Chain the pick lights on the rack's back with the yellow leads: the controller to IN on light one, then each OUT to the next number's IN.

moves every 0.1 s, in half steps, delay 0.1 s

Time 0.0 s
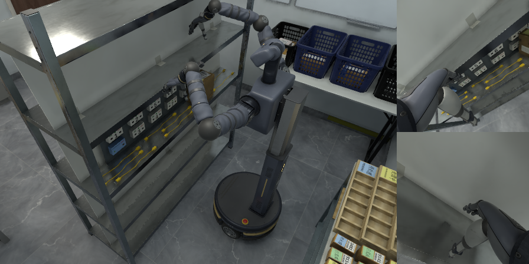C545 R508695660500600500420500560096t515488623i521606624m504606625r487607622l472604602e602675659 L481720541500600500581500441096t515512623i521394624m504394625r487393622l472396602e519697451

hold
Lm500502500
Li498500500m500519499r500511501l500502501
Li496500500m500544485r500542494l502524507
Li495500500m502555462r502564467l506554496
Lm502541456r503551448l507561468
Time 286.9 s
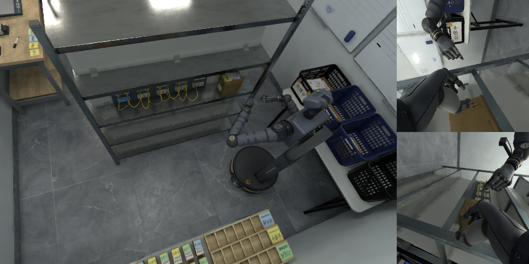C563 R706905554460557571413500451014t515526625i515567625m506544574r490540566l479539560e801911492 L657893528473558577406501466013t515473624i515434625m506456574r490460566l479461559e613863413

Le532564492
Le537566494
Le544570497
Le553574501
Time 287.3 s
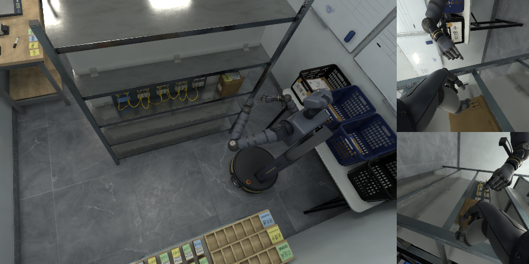C563 R706905554460557571413500451014t515526625i515567625m506544574r490540566l479539560e801911492 L657893528473558577406501467013t515473624i515434625m506456574r490460566l479461559e621877412

Le559576505
Le546552505
hold
hold
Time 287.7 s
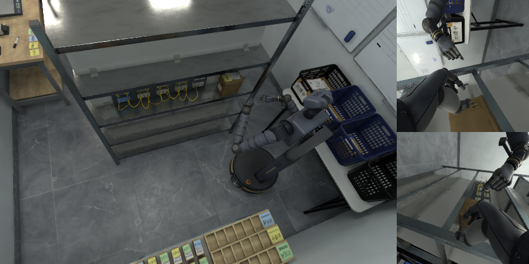C563 R706905554460557571413500451014t515526625i515567625m506544574r490540566l479539560e801911492 L657893528473558577406501467013t515473624i515434625m506456574r490460566l479461559e629888412

hold
hold
R500500500 B500500502
B500500508
B500500516
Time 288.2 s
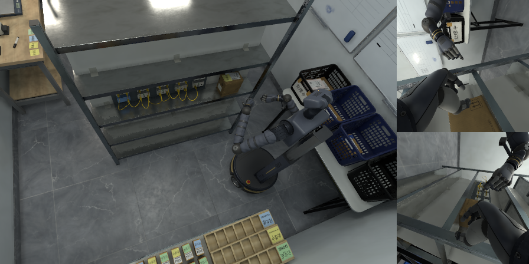C563 R706905554460557571413500451014t515526625i515567625m506544574r490540566l479539560e800911492 L657893528472558577406501466013t515473624i515434625m506456574r490460566l479461559e630888411

B500500524
R497500499 B500500532
L499500498 B500500539
B500500545
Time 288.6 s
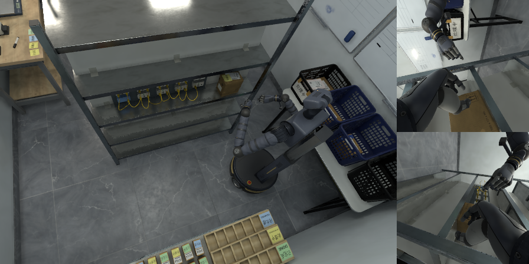C563 R698905551455557568417500445014t515526625i515567625m506544574r490540566l479539560e797911495 L651893522467558575408501460013t515473624i515434625m506456574r490460566l479461559e632888404

L499500498 B500500552
B500500558
R499498498 B500500563
B500500567
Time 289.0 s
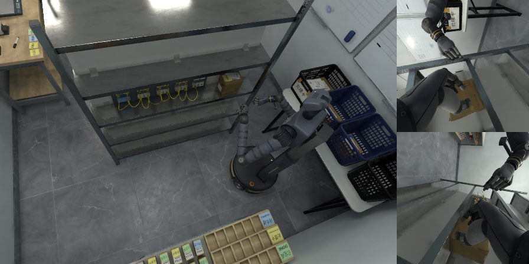C563 R679905541443557559428500431014t515526625i515567625m506544574r490540566l479539560e785911505 L638893503454558568417501444013t515473624i515434625m506456574r490460566l479461559e642888382

B500500572
B500500576
B500500578
B500500580
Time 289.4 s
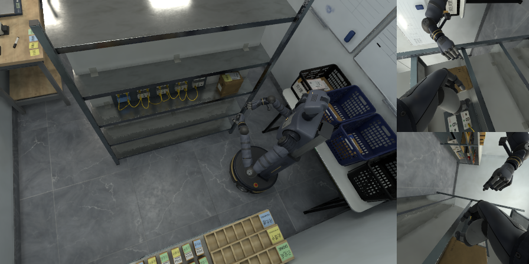C563 R661905526433557547443500418014t515526625i515567625m506544574r490540566l479539560e773911511 L628893481442558558430501429013t515473624i515434625m506456574r490460566l479461559e653888365

B500500581
R500500500 B500500582
B501500582
B501500581
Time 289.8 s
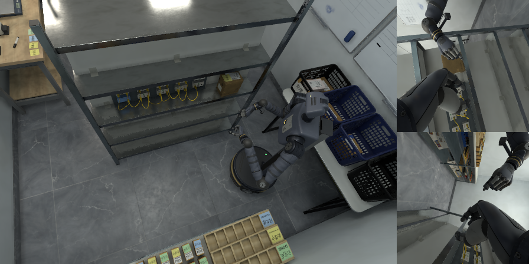C563 R643905503424557529464500407014t515526625i515567625m506544574r490540566l479539560e755911516 L622893451430558542449501414013t515473624i515434625m506456574r490460566l479461559e675888345

L499500498 B500500579
B500500576
B500500573
B500500569
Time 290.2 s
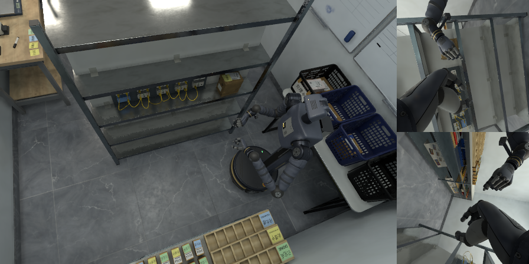C563 R631905476419557510488500401014t515526625i515567625m506544574r490540566l479539560e737911516 L623893421422558524472501404013t515473624i515434625m506456574r490460566l479461559e700888331

L501500502 B500500564
B500500559
B500500553
R501500502 B500500547
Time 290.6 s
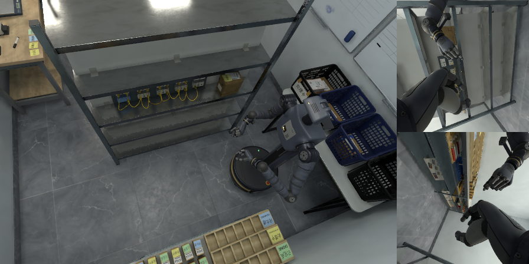C563 R626905453418557493508500400014t515526625i515567625m506544574r490540566l479539560e722911513 L629893397419558507491501400013t515473624i515434625m506456574r490460566l479461559e723888324

B500500540
L499500503 B500500533
B500500526
B500500518
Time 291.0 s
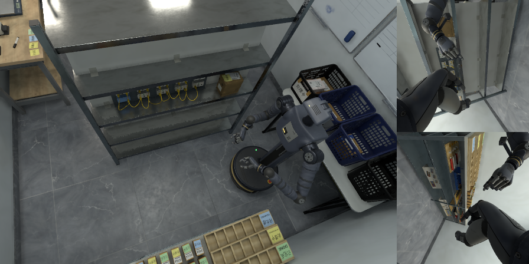C563 R626905437420557482522500402014t515526625i515567625m506544574r490540566l479539560e712911509 L637893382418558496505501400013t515473624i515434625m506456574r490460566l479461559e740888323

R499500503 L498498501 B500500510
hold
R501500502 B503500500
B506500499
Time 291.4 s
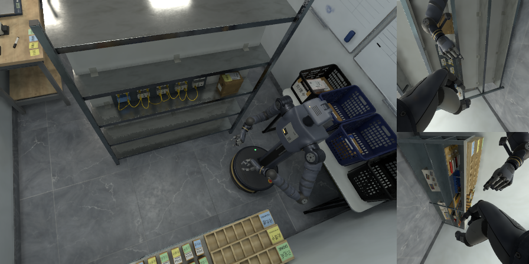C563 R626905434421557480524500403014t515526625i515567625m506544574r490540566l479539560e711911509 L638893379418558494508501400013t515473624i515434625m506456574r490460566l479461559e742888322

B509500500
L497502499 B513500500
B516500500
B519500500
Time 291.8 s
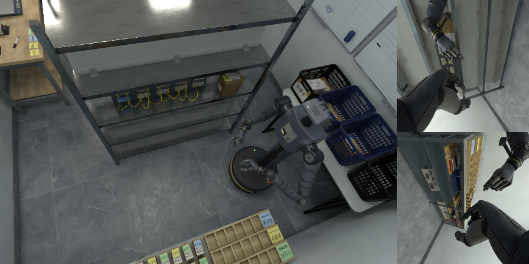C563 R622905433420557480524500403014t515526625i515567625m506544574r490540566l479539560e707911508 L634893378418557494508501400013t515473624i515434625m506456574r490460566l479461559e738888321

B523500500
B526500500
B529500501
B532500501
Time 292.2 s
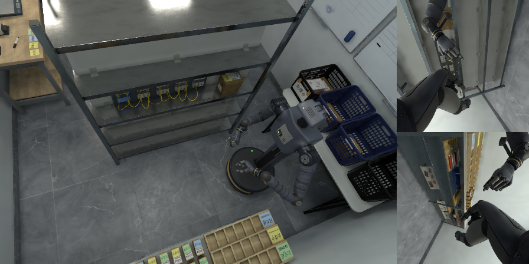C563 R613905430420557480524500403014t515526625i515567625m506544574r490540566l479539560e698911504 L625893375418557494508501400013t515473624i515434625m506456574r490460566l479461559e729888318

B535500500
B538500500
B541500500
B544500500
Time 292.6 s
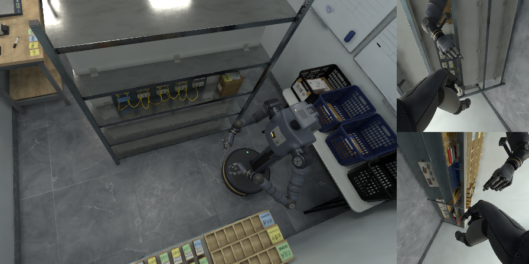C563 R599905425420557480524500403014t515526625i515567625m506544574r490540566l479539560e683911499 L611893370418557494508501400013t515473624i515434625m506456574r490460566l479461559e715888313

B547500500
B549500500
B552500500
B554500501
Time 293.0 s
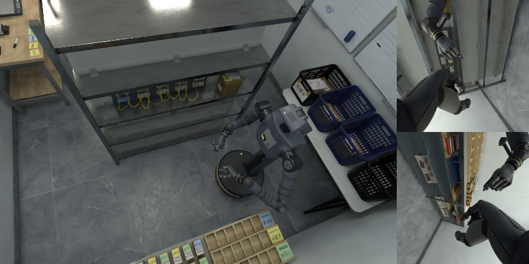C563 R579905418421557480524500403014t515526625i515567625m506544574r490540566l479539560e664911493 L591893363418558494508501400013t515473624i515434625m506456574r490460566l479461559e695888306

B557500501
B559500500
B561500500
B562500500
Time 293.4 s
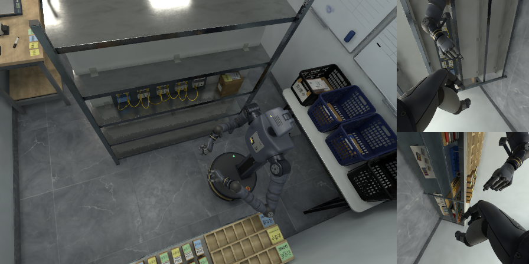C563 R556905409421557480524500403014t515526625i515567625m506544574r490540566l479539560e640911484 L568893355418557494508501400013t515473624i515434625m506456574r490460566l479461559e672888298

B564500500
B566500500
B568500500
B570500500
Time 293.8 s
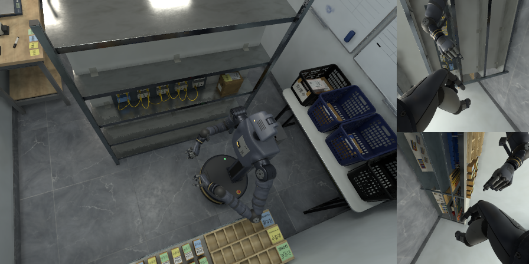C563 R525905399421557480524500403014t515526625i515567625m506544574r490540566l479539560e606911472 L537893344418557494508501400013t515473624i515434625m506456574r490460566l479461559e638888286

B571500500
B572500501
B572500501
B573500500
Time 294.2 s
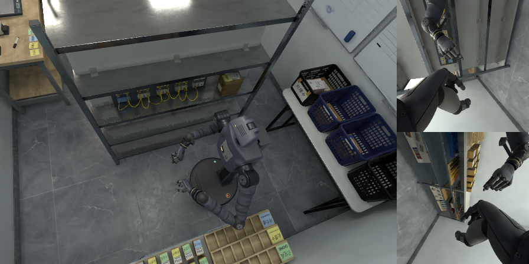C563 R499905389421557480525500403014t515526625i515567625m506544574r490540566l479539560e584911464 L511893335418558494508501400013t515473624i515434625m506456574r490460566l479461559e616888278

B574500500
B575500500
B575500500
B575500500
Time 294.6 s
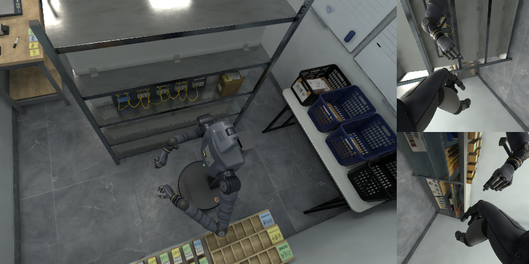C563 R468905378421557480525500403014t515526625i515567625m506544574r490540566l479539560e553911454 L480893324418558494508501400013t515473624i515434625m506456574r490460566l479461559e585888267

B576500500
B576500500
B575500501
B574500501
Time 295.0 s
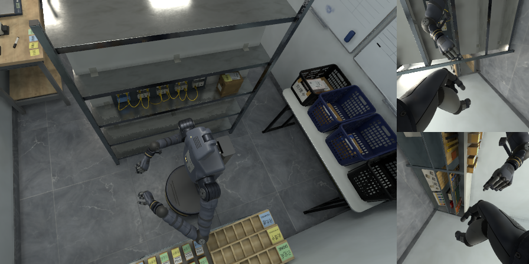C563 R437905367421557480525500403014t515526625i515567625m506544574r490540566l479539560e521911442 L449893313418558494508501400013t515473624i515434625m506456574r490460566l479461559e553888256

B574500500
B574500500
B573500500
B571500500
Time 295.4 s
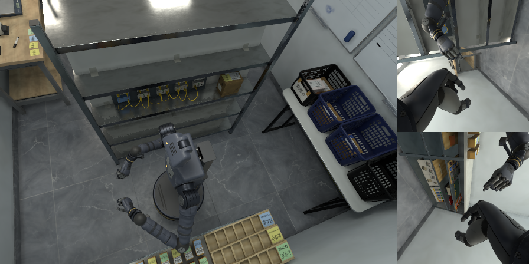C563 R406905356421557480525500403014t515526625i515567625m506544574r490540566l479539560e490911431 L418893302418558494508501400013t515473624i515434625m506456574r490460566l479461559e522888245

B570500500
B569500500
B568500500
B566500500
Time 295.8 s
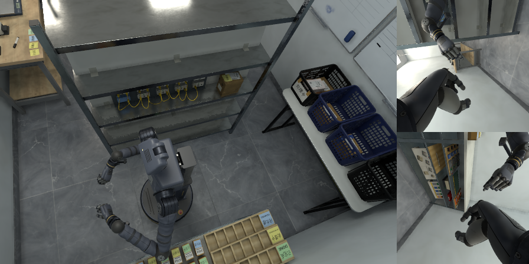C563 R376905346421557480525500403014t515526625i515567625m506544574r490540566l479539560e461911421 L388893291418558494508501400013t515473624i515434625m506456574r490460566l479461559e493888235

B565500501
B563500501
B561500500
B558500500
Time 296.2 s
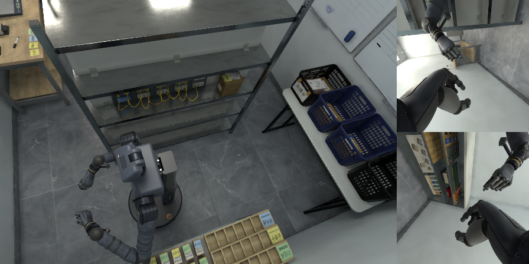C563 R346905335421557480525500403014t515526625i515567625m506544574r490540566l479539560e427911409 L358893280419558494508501400013t515473624i515434625m506456574r490460566l479461559e459888223

B556500500
B554500500
B552500500
B549500500
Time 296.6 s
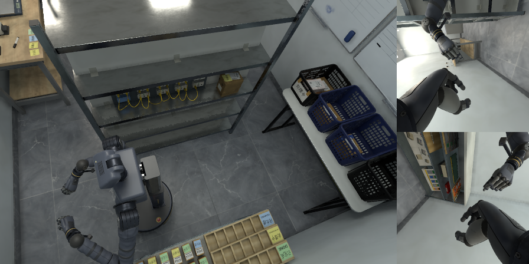C563 R322905327421557480525500403014t515526625i515567625m506544574r490540566l479539560e404911401 L335893272419558494508501400013t515473624i515434625m506456574r490460566l479461559e437888215

B547500500
B544500500
B541500500
B538500500
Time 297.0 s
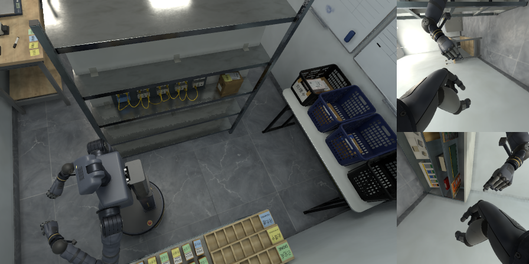C563 R305905320421557480525500403014t515526625i515567625m506544574r490540566l479539560e390911396 L318893266419558494508501400013t515473624i515434625m506456574r490460566l479461559e422888210

B535500500
B532500500
B529500500
B525500500
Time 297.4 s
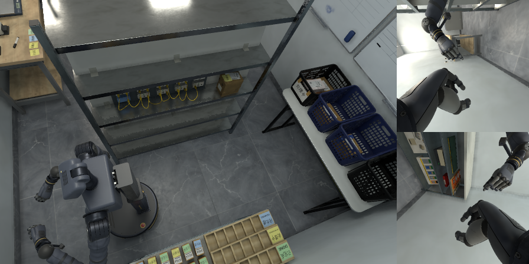C563 R290905315421557480525500403014t515526625i515567625m506544574r490540566l479539560e375911391 L303893261419558494508501400013t515473624i515434625m506456574r490460566l479461559e407888204

B522500501
B519500500
B516500500
B513500500
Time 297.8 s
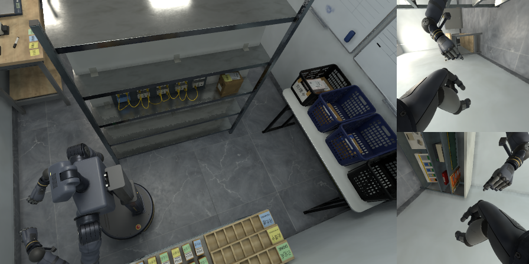C563 R280905311421557480525500403014t515526625i515567625m506544574r490540566l479539560e364911387 L292893257419558494508501400013t515473624i515434625m506456574r490460566l479461559e396888200

B509500500
B505500500
hold
B501500497
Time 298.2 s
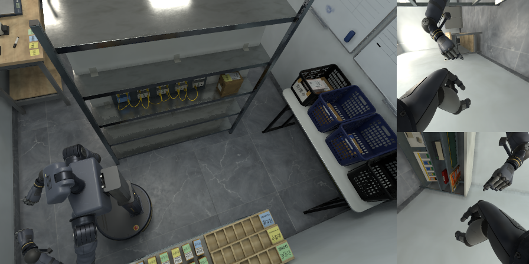C563 R277905310421557480525500403014t515526625i515567625m506544574r490540566l479539560e361911386 L289893256419558493508501400013t515473624i515434625m506456574r490460566l479461559e394888200

B500500493
B500500487
B500500481
B500500475
